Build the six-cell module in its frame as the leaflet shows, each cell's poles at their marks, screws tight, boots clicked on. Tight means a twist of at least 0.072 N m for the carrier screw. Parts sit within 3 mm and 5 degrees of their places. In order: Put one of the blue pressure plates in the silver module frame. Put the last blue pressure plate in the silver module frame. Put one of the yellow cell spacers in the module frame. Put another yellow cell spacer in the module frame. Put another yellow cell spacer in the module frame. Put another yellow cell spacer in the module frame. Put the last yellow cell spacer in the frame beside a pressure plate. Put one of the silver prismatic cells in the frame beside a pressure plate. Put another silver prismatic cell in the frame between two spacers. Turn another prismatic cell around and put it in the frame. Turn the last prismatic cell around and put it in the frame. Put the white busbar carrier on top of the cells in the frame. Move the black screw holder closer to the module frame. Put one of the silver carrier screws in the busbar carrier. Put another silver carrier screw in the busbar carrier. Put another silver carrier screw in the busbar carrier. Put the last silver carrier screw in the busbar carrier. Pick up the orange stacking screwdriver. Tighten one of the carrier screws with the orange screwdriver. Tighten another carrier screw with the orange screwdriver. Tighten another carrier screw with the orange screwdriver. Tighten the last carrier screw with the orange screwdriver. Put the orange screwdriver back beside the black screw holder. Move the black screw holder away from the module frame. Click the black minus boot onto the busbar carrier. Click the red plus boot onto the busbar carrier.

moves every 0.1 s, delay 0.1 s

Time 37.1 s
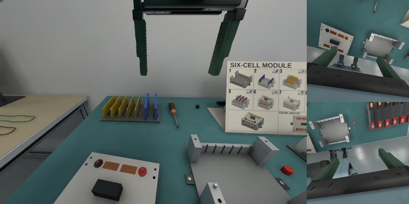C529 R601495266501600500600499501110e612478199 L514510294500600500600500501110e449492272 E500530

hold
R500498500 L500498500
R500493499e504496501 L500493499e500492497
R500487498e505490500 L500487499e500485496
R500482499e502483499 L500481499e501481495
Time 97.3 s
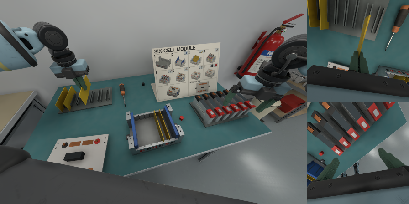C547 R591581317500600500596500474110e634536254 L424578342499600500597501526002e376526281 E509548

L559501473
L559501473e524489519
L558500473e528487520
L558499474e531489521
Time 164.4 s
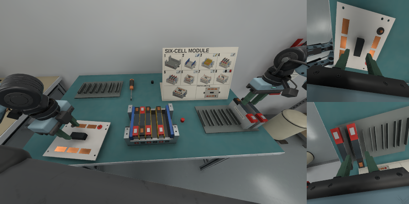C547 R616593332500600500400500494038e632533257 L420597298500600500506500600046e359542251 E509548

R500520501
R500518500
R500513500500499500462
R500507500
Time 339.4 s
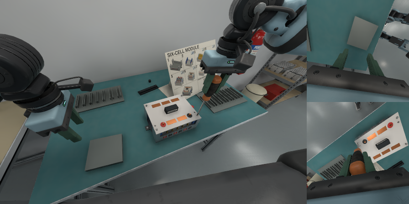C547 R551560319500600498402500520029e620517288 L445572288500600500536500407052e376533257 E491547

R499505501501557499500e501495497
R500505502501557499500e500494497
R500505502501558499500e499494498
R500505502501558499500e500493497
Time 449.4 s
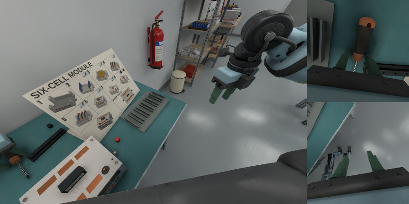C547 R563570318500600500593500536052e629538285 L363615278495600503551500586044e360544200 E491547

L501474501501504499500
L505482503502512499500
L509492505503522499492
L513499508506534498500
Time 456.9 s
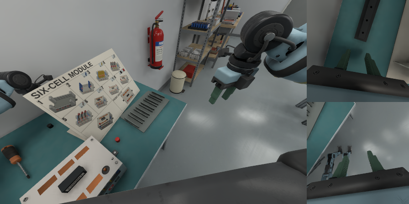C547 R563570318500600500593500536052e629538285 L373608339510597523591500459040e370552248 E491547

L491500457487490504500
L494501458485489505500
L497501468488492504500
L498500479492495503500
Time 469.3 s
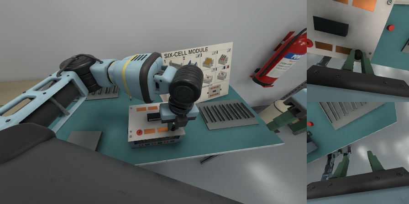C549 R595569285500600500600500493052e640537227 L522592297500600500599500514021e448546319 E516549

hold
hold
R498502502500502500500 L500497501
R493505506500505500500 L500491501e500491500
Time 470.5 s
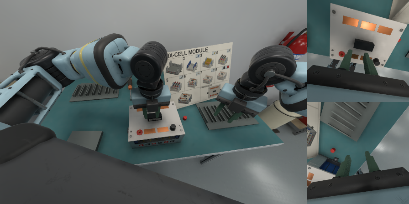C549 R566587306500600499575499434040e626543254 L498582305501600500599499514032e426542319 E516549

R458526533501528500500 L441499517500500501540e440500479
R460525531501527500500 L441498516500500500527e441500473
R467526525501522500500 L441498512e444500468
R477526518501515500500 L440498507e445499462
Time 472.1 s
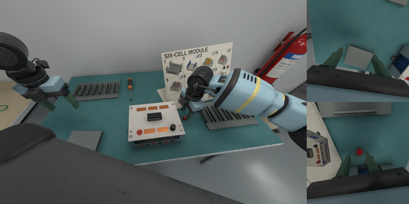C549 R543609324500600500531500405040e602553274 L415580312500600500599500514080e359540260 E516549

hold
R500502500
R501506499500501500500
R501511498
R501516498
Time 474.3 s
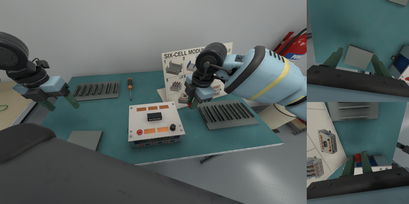C549 R544589322500600500531500405019e603544274 L415580312500600500599500514080e359540260 E516549

R478487490500484500500
R465496483500475500500
R454499477500467500500
R447500474500462500500
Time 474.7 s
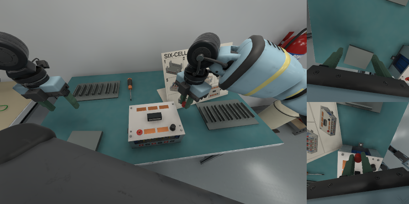C549 R532583316500600500557500418019e598541276 L415580312500600500599500514080e359540260 E516549

R444500472499460500500
R444501472499460500500
R444501472500459501500
R448500474500462501500
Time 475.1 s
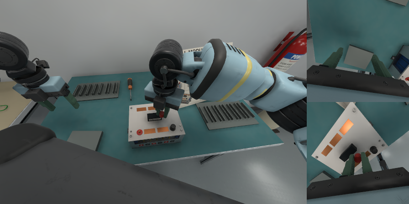C549 R507583304500600500594500467019e583541283 L415580312500600500599500514080e359540260 E516549

R455500478500468500500
R467503484500476500500
R480510490500486501500
R491514495499494501500
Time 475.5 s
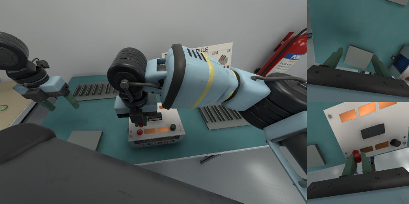C549 R490584295500600500599500510019e566540285 L415580312500600500599500514080e359540260 E516549

R497515498
R500512500500499500500
hold
hold
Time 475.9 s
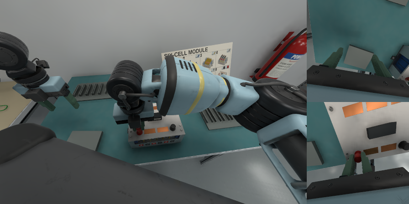C549 R488590294500600499599500514019e564544285 L415580312500600500599500514080e359540260 E516549

hold
R500502499
R500504498
R500505498
R501504499
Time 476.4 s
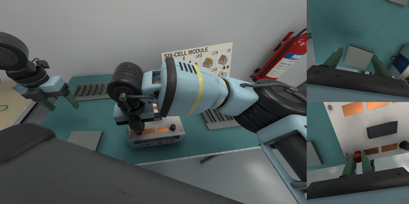C549 R488591293500600499599500514019e564544285 L415580312500600500599500514080e359540260 E516549

R501507500
R500510500
R500510500
R500508500
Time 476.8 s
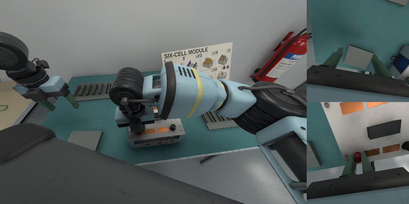C549 R488594293500600499599500514019e565546285 L415580312500600500599500514080e359540260 E516549

R500507501
hold
R500505501
R500502501
R500500501
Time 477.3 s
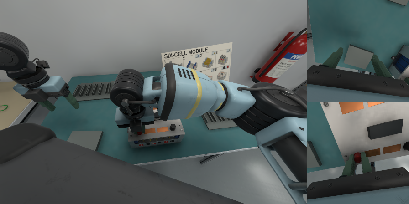C549 R488594293500600500599501514019e565546286 L415580312500600500599500514080e359540260 E516549

R500497501
hold
hold
R500497501500500500513
hold
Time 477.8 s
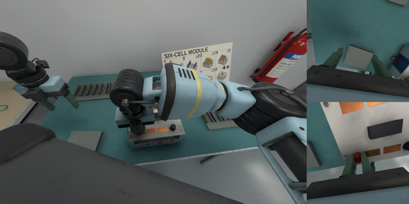C549 R488594293500600499599501514020e565546285 L415579312500600500599500514080e359540260 E516549

hold
hold
R500496499
R500490499
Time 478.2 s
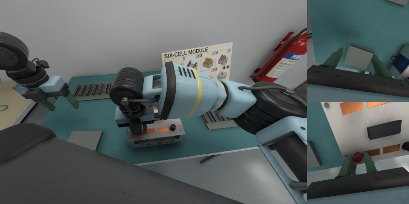C549 R488593293500600499599500514032e565546285 L415580312500600500599500514080e359540260 E516549

R501481501
R504473503501500500500e503480500
R512475507502499500500e513471498
R523485513502498501500e522480497
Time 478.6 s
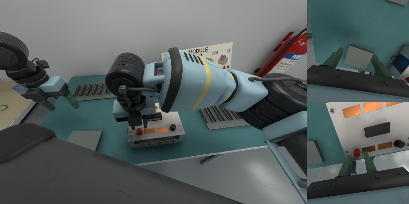C549 R490584294500600501599500514032e565540285 L415580311500600500599500514080e359540260 E516549

R535494521503498501500e533494495
R546500528504497502500e542501492
R553502531505495502528
R555504532505495501500
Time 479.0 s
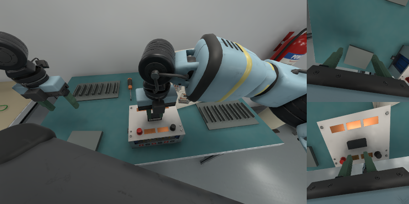C549 R506582304497600506598502519033e580535283 L415579312500600500599500514080e359540260 E516549

R555503532505496501500
R554503533506496501500
R555503533506495501500
R554503532505496501500
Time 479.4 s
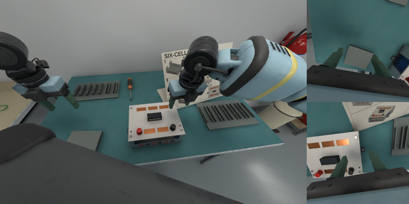C549 R531583319495599514597502526060e599538276 L415579311500600500599500514080e359540260 E516549

R551504531505496501500
R546506529505496501500
R537514525505497500500
R523526520503498500500
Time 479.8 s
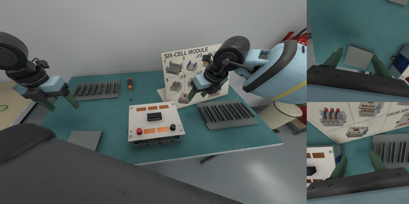C549 R552586333492597521595501532060e611541268 L415579312500600500599500514080e359540260 E516549

R511535516
R503538512501500500500
R498539509
R496539508
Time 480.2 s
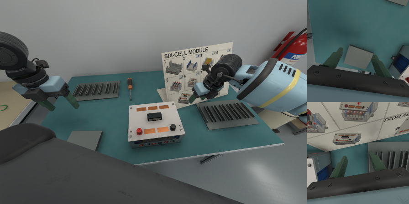C549 R557601339491597523594500533060e612548268 L415579311500600500599500514080e359540260 E516549

R497533507
R498523505
R499514503
hold
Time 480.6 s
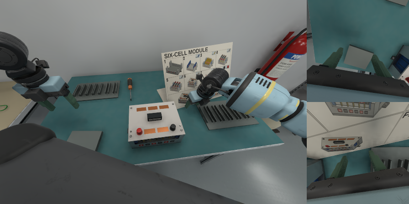C549 R555614342492597523594500533060e609555269 L415579311500600500599500514080e359540260 E516549

R500501500
hold
hold
R499500504
R497500507
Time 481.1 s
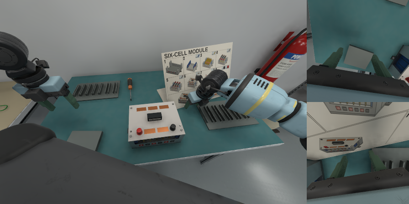C549 R555615342492597523594500533060e608556269 L415579312500600500599500514080e359540260 E516549

R496499510500501500500
R496499511500502500500
R496500512500503500500
R495500513500505500500
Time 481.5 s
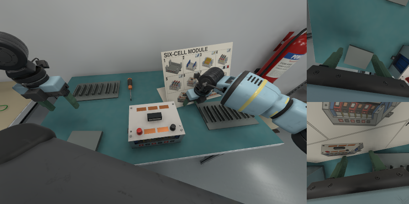C549 R554614346492597523595500531060e605556271 L415579312500600500599500514080e359540260 E516549

R495500513500506500500
R495500513500505500500
R496500513500505500500
R496500513501505500500
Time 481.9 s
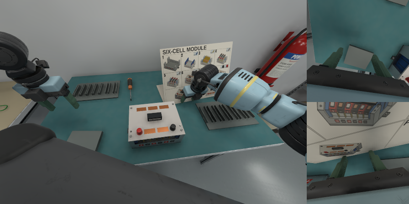C549 R551615353494597523597501523060e597556276 L415579312500600500599500514080e359540260 E516549

R495500513501505500500
R495500513500505500500
R495500513500505500500
R496499512500505500500
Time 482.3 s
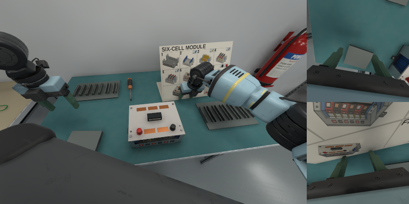C549 R550615358495597524599501516060e592556278 L415579312500600500599500514080e359540260 E516549

R497498508501504499500
R499495501501502499520
R501487492500501500500
R503479484
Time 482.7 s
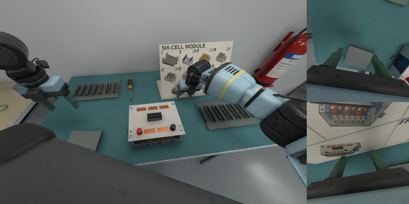C549 R549613360497597525599500511074e588555280 L415579311500600500599500514080e359540260 E516549

R505475478499500500500
R508474473498499500500
R512474467496499500500
R517473462494500499500
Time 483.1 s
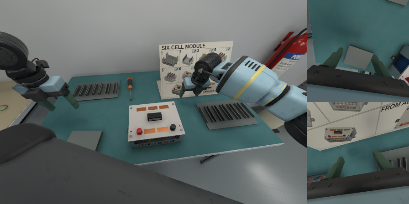C549 R551602349497597523599500512080e598550276 L415579312500600500599500514080e359540260 E516549

R521471456492500499500
R523468451491499499500
R523466449491499499500
R523466449491499499500e528481475
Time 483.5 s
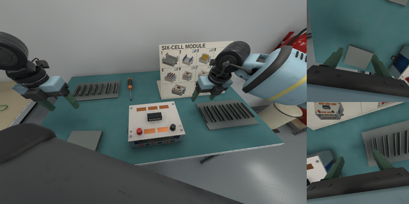C549 R561588330499599513599500512080e612543268 L415579311500600500599500514080e359540260 E516549

R522469454492499500500e524482476
R519474460493499500500
R513481472494500499500
R507488483496500499500
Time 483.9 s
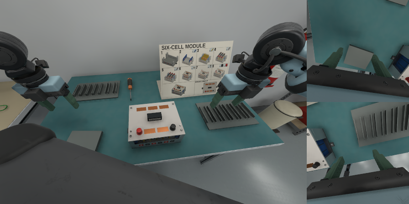C549 R570576311500600503599500513080e623536257 L415579311500600500599500514080e359540260 E516549

R503495492
hold
hold
hold
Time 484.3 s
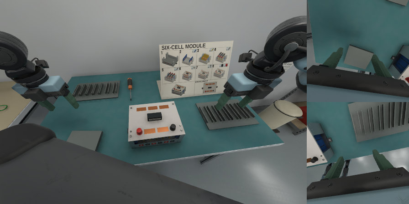C549 R571574308500600501599500513080e625535255 L415579311500600500599500514080e359540260 E516549

hold
hold
hold
hold
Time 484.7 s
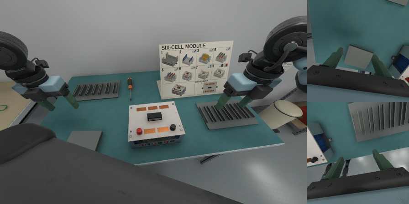C549 R571574308500600500599500513080e625535255 L415579311500600500599500514080e359540260 E516549

hold
hold
hold
hold
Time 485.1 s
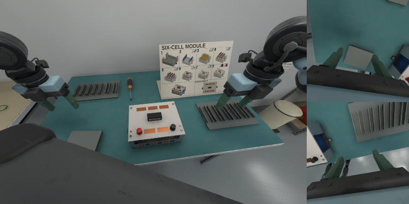C549 R571574308500600500599500513080e625535255 L415579311500600500599500514080e359540260 E516549

done
